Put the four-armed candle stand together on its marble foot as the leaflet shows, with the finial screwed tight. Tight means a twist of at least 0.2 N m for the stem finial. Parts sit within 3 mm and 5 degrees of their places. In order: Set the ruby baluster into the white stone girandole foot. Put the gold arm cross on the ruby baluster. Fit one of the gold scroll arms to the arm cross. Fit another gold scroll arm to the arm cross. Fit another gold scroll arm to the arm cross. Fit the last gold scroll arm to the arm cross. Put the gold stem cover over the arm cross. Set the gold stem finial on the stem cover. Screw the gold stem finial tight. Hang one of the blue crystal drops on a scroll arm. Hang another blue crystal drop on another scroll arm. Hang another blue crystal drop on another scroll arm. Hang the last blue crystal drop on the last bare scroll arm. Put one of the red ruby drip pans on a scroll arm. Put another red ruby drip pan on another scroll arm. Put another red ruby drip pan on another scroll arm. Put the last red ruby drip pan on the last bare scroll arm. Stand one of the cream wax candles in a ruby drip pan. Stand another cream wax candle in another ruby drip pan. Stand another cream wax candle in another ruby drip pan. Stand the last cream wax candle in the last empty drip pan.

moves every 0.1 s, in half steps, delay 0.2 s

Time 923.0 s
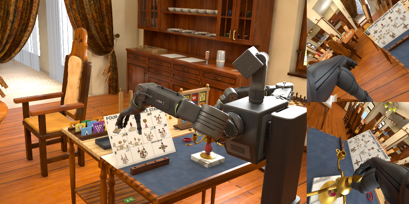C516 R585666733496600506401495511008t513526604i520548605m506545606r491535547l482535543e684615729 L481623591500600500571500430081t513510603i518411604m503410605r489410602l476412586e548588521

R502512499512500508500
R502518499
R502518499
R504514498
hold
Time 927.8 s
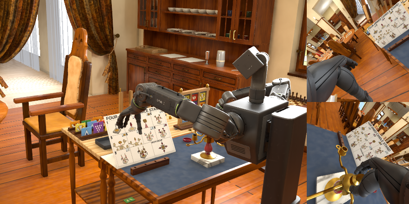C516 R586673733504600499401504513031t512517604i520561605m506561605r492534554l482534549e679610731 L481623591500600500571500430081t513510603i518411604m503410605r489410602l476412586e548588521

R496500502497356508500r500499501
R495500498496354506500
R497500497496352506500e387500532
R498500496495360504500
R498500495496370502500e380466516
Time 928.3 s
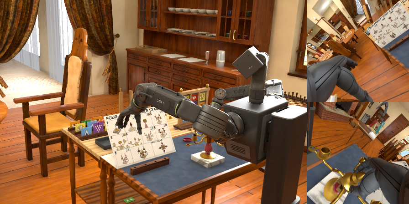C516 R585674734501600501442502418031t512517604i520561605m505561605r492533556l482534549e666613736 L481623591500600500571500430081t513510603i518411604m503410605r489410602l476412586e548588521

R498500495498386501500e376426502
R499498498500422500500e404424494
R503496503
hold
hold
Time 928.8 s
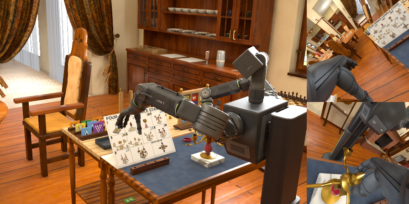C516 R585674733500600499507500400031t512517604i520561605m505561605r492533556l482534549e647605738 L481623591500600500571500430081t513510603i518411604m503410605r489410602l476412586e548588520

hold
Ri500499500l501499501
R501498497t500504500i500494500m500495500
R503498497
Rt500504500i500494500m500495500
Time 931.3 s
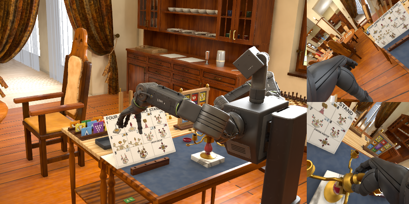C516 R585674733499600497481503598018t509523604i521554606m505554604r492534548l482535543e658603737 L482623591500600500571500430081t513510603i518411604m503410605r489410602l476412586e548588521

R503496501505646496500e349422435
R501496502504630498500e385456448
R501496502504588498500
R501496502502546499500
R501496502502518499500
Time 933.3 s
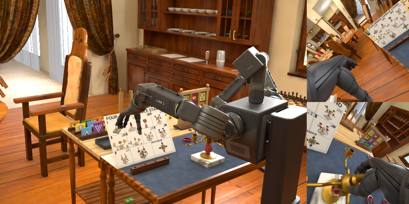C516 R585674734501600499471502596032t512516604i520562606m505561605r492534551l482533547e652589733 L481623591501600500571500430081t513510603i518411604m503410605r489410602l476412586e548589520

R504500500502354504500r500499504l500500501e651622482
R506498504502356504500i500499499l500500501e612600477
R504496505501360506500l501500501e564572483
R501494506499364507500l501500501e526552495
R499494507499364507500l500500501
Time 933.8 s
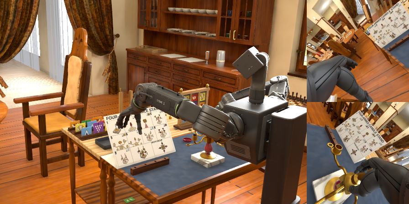C516 R586674733504600499406504535031t513517604i520561605m505561605r492533555l482533548e677607732 L481623591500600500571500430081t513510603i518411604m503410605r489410602l476412586e548589521

R498494505496362506500l500500501
R496496502496358506500l500500501
R497496497493354505500
R496496495495354504500e392498532
R498496495495358502500
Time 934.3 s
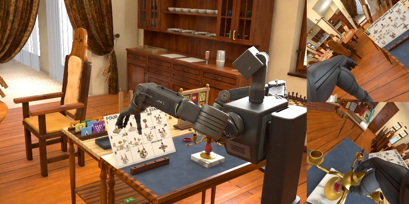C516 R586674734502600502418503443031t513517604i520562605m505561605r492533555l482533550e675613733 L481623591500600500571500430081t513510603i518411604m503410605r489410602l476412586e548588521

R498498495496368500500e377470519
R498498496496382500500e371426504
R500496500497416499500e397418495
hold
hold
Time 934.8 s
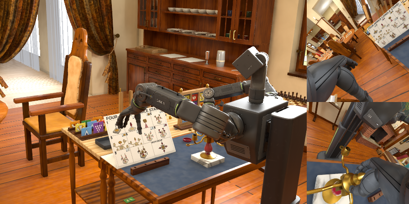C516 R585675733500600500497500400031t513517604i520561605m505561605r492533555l482533550e653610738 L481623591500600500571500430081t513510603i518411604m503410605r489410602l476412586e548589520

hold
R504498500502498499500
hold
hold
R501498497t500505500i500496500m500496500
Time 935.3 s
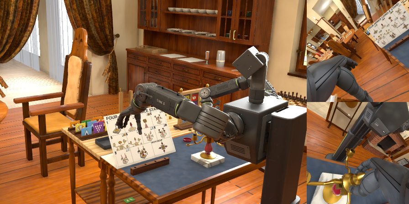C516 R585674734500600500510500401031t513517604i520561605m505561605r492533555l482533550e645602737 L481623591500600500571500430081t513510603i518411604m503410605r489410602l476412586e548589520

R502498495
Rt500505500m500496500
R503500497500508500500t500504500i500496500m500496500
R502500499500546500500t500499500m500496500
R502500499500590500500t500499500i500498500m500496500e588534501
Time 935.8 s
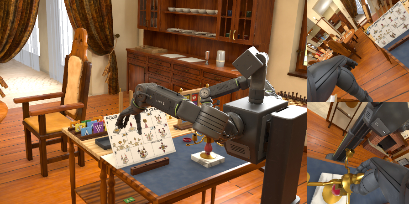C516 R585674733500600500510500401023t513521605i520557605m505557605r492533555l482533550e645602737 L481623591500600500571500430081t513510603i518411604m503410605r489410602l476412586e548589520

R502500499500624500500t501504499i499500500m501500500e625556495
R505498502501640502500t501511497i499498499m500500499r500501498l500500499
R505498502499646503500t502515497i499496499m500498499r500500497l501500498
R503496501500646504500m499495498e617530468
R499498498500644504500t502509498i500493499m500493498r500500498l501500498e597530468
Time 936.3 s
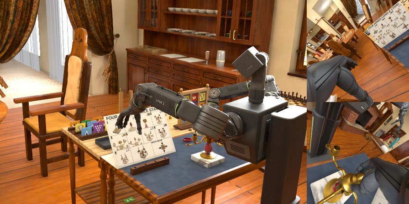C516 R585674733502600501445502416021t512523604i519556605m505557605r492534554l482533549e661608737 L481623591500600500571500430081t513510603i518411604m503410605r489410602l476412586e548589520

R499498498500642504500i499493498r500500498l500500498
R499498498500642504500i499493498r500500498e554526478
R499498498500640504500r500500498l500500498
R500496500502642505500
R500496500505646507500i499495499r500500498l500501498
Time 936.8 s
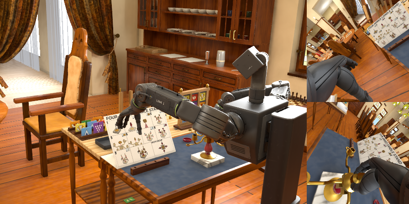C516 R585674733504600500400504501020t512524604i520556605m506556605r492533551l482533546e679613731 L481623591501600500571500430081t513510603i518411604m503410605r489410602l476412586e548588520

R500496500505648507500e424484531
R498496501504648505500e385456537
R497498499503642503500r500501499l500501499e344398527
R500496500504634500500e320352503
R504496505507632497500t503510498r500501499l500501499e311338474
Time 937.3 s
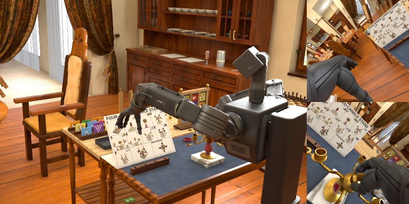C516 R585674733501600497448503585020t512524604i520556605m506556605r492533549l482534544e671612735 L481623591500600500571500430081t513510603i518411604m503410605r489410602l476412586e548588521

R507494506507638497500e316358450
R508494503507644497500e333392438
R506494504505648498500t503510497r500501499e352424436
R505496502504628498500e391458452
R503496501504584498500
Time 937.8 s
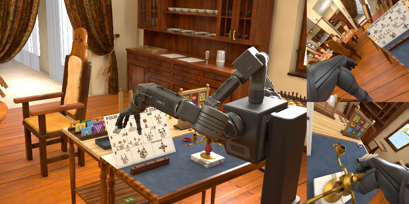C516 R585674733500600499539501592020t513523605i520555605m506556605r492535548l482535543e636586731 L481623591500600500571500430081t513510603i518411604m503410605r489410602l476412586e548589520

hold
hold
Rt500512497r499501500
hold
Rt500509498i500497499m499496498
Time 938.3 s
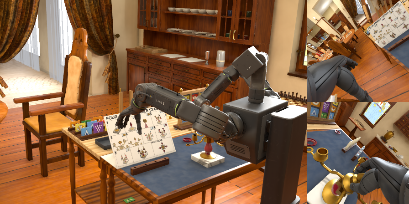C516 R585674733500600500576500565020t514523604i519555605m505555605r492535547l482535543e623581725 L481623591500600500571500430081t513510603i518411604m503410605r489410602l476412586e548588520

Rt500503499i500499499m500498499r501500500
R504498500500494500500t501499500i500501500m501500500r501499500
R504498498500458500500t501499500m501501500
R502498499500414500500t501498500i500502500m500502500e543494509
R502498499498378501500t500498500i500503500m500503500e578504523
R504498498498362501500t499497500i500504500m500504500e612522536
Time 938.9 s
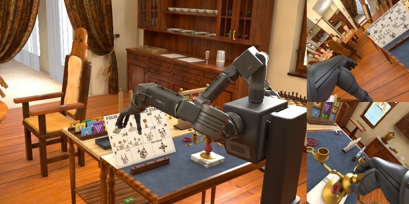C516 R585674733500600500573499569022t514521605i520556605m506556605r492535547l482535543e623580725 L481623591500600500571500430081t513510603i518411604m503410605r489410602l476412586e548588520

R503498497498356501500t499497500m500503500e641544543
R503500497501354502500t499498500r500500501l500500501e665568541
R503500497501354502500i500501500r500498503l501498504e684592531
R503498497501354502500t499500500m500501500r500499505l500499503e692616514
R504498498501354502500l500498504e679628495
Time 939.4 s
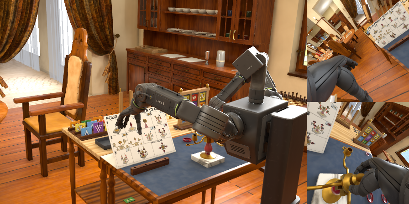C516 R585674733501600499490501599030t514517605i520560605m506560605r492535547l482535543e645585732 L481623591500600500571500430081t513510603i518411604m503410605r489410602l476412586e548589520

R504498500501352502500r500500502l500499503e650620482
R506498504500356504500i500501500r499500504l501499503e606598477
R504496505499362507500r499500502e564572483
R501496506499366507500r500500502e526552495
R498494505499368507500r500500501l500500501
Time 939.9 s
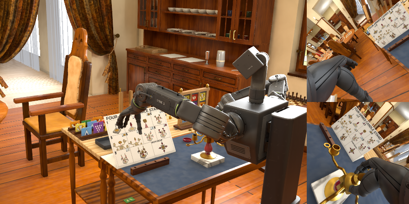C516 R586674732504600499410504542031t513517605i520561605m506561605r492534553l482533549e676607732 L481623591500600500571500430081t513510603i518411604m503410605r489410602l476412586e548589520

R497494503497364508500
R496494502496360506500
R496496500493356505500
R497496497493354505500e392496532
R498496496495358502500
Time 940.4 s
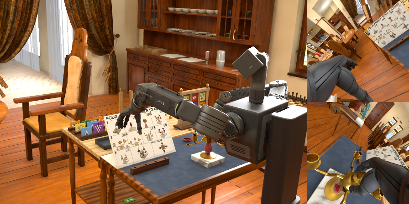C516 R586674734503600502413503451032t513517605i520561605m506561605r492534555l482533550e675613733 L481623591500600500571500430081t513510603i518411604m503410605r489410602l476412586e548589521

R498496495496368502500e384472518
R498496495497382499500e373432505
R499496498497416499500e400424496
hold
hold
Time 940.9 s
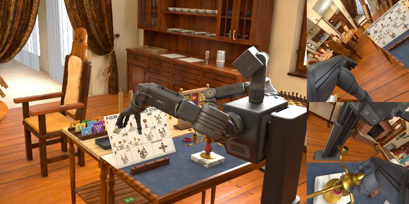C516 R585674733500600500490500401032t513517605i520562605m506561605r492534555l482533550e653610738 L481623591500600500571500430081t513510603i518411604m503410605r489410602l476412586e548589520

hold
R504498500502498499500
hold
hold
Rt500505500i500496500m500495500
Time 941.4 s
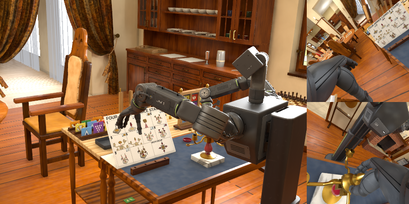C516 R585674733500600500510500401032t513517605i520562605m506561605r492534555l482533550e645603738 L481623591500600500571500430081t513510603i518411604m503410605r489410602l476412586e548589520

hold
Rt500505500i500496500m500495500
R502500499500508500500t500505500i500496500m500495500
R502500499501546502500t499500500i500496500m500495500
R501500497501590502500t500499500m499500500e583530501
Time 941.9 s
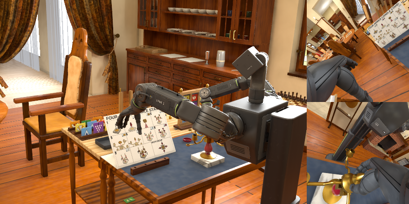C516 R585674733501600500510500401024t513521605i520558605m506557605r492534555l482533550e645603738 L481623591500600500571500430081t513510603i518411604m503410605r489410602l476412586e548589520

R502500499501624502500t500505499i500500499m499498499e622548494
R503500501499640503500t501511497i500499499m499496498r500500498l500500498
R502498504499646503500t502515496i499497499m500494498l501500498
R503498501499646503500i499495499r500500497e615532469
R502498499499644503500t503510498i499494499m500494498l501500498
